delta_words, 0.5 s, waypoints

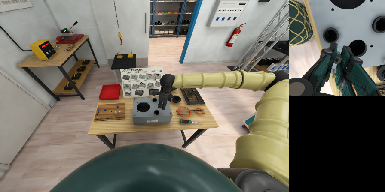R 130 576 419, 0 100 0, 43 0 90, 11. Base. Head -5 48. Camera 784, 0 74 67, 100 0 0

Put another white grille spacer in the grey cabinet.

R right 74 up 2 near 20 tipaway 0 close 11 B500500500 E500500
